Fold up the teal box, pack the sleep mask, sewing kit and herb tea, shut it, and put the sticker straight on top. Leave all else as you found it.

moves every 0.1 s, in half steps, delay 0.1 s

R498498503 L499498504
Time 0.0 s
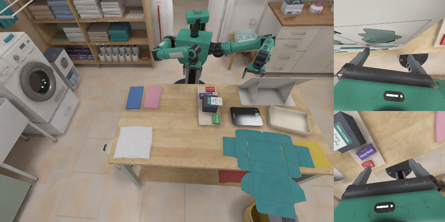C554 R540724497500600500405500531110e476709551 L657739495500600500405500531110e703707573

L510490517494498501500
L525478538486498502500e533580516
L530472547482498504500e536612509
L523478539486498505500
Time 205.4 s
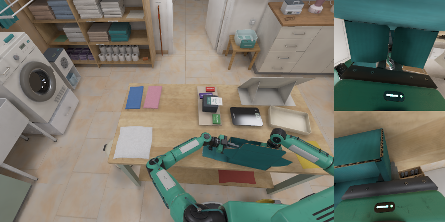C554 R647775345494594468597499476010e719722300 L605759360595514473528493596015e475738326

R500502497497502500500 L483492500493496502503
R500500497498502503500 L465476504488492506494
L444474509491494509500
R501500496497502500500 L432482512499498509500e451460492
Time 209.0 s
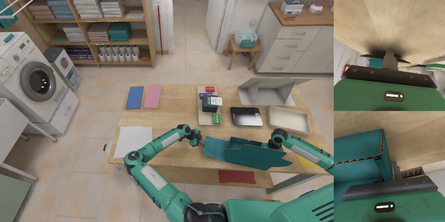C554 R647774345492595469597500475013e720722299 L555771375571568482525500597000e450709323

R500502500498500499497 L512462497496500485500
L514464495498500486500
R500502497 L516464495497500488500
L517466493497500490500
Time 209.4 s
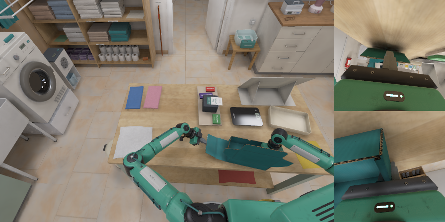C554 R648774346492595469597500475011e720722299 L558763374577560480525500597000e450710322

L516468495499500492500
L511478495499500494500
hold
hold
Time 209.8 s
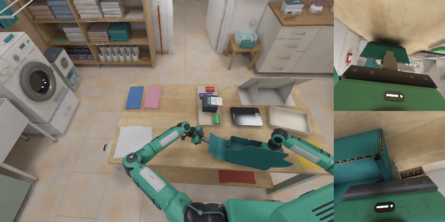C554 R648774345492595469597500475011e720722299 L561758373580556480525500597000e450710322

hold
L514480498e506490512
L528464498503502502500e511480523
L534458500509504511500
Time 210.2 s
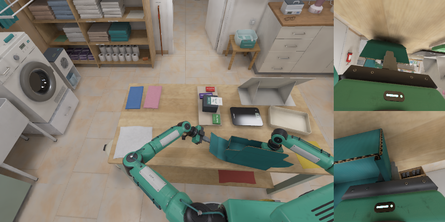C554 R648774345492595469597500475011e720722299 L564755373580557480525500597000e451707324

L535464503514506522500
L534468505518510523500
L531474505522514521500
L528478503523518519500
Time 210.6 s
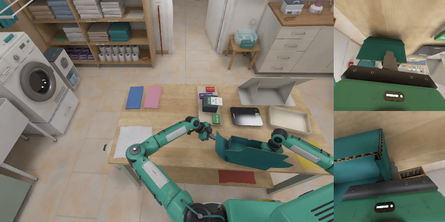C554 R647774345492595469597500475011e720722299 L570748374569570482533492594000e456700332

L526480504524520518500
L523484502524522515500
R501502496497498500500 L522486501522524514500
L520488500521526513500
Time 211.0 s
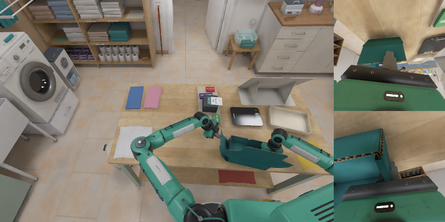C554 R647774346492595469597500475011e720722299 L575745375557581485549481585000e463694338

L520490500521526513500
L520490500521526513500
L518490499521528513500
L518492496519528511500e535476523
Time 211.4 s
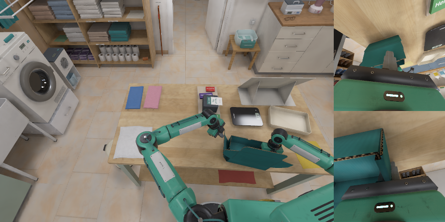C554 R647774346492595469597500475011e720722299 L579743375548587487564475572000e468692342

L518492496518528513500
L518492496518528513500
L518494496516530512500
L516494495516530512500
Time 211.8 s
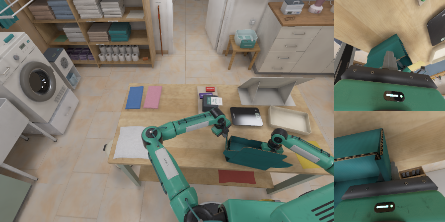C554 R647774345492595469597500475011e720722299 L583742375536593490582473551000e476686347

R500502497 L516494495515530513500
L517494493512530514500
L516494495512530514500
L515494493512530514500
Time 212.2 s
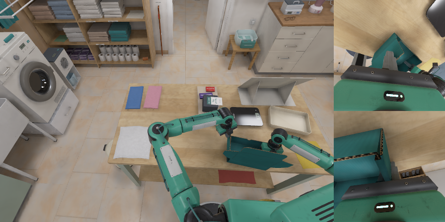C554 R648774345492595469597500476011e720722299 L587741374525597493593478528000e484682351

L514496495512530511500
L508496496507518507500
hold
hold
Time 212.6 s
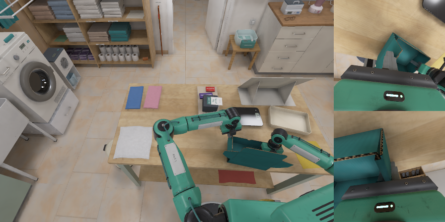C554 R648774345492595469597500476011e720722299 L589740373518598495597483514000e489680352

hold
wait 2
L498498496
hold
hold
